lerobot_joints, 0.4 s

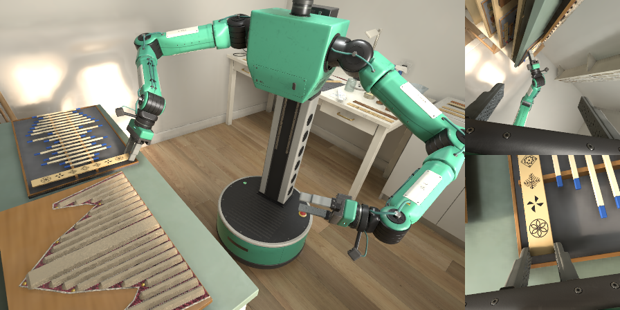R joints 71 50 -93 102 43 -67 80, 656 -296 27, 48 -14 -86, -28 -96 0, 34. L joints 24 65 -40 88 -21 60 -158, 565 336 127, 26 -96 -8, 57 8 82, 110. Torso joints 655. Base. Camera 1116 455 628, -69 -45 -57, -59 80 8
{"right_j1.pos": 71.0, "right_j2.pos": 50.3, "right_j3.pos": -93.0, "right_j4.pos": 101.9, "right_j5.pos": 43.3, "right_j6.pos": -67.3, "right_j7.pos": 80.1, "right_grip.pos": 31, "left_j1.pos": 24.0, "left_j2.pos": 65.2, "left_j3.pos": -39.7, "left_j4.pos": 88.4, "left_j5.pos": -20.7, "left_j6.pos": 60.4, "left_j7.pos": -158.1, "left_grip.pos": 100, "t1.pos": 655.5, "forward.pos": 0.0, "left.pos": 0.0, "turn_left.pos": 0.0}

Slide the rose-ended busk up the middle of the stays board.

{"right_j1.pos": 74.1, "right_j2.pos": 50.5, "right_j3.pos": -93.5, "right_j4.pos": 104.2, "right_j5.pos": 45.4, "right_j6.pos": -69.8, "right_j7.pos": 80.5, "right_grip.pos": 22, "left_j1.pos": 24.0, "left_j2.pos": 65.2, "left_j3.pos": -39.7, "left_j4.pos": 88.5, "left_j5.pos": -20.7, "left_j6.pos": 60.3, "left_j7.pos": -158.1, "left_grip.pos": 100, "t1.pos": 655.0, "forward.pos": 0.0, "left.pos": 0.0, "turn_left.pos": 0.0}
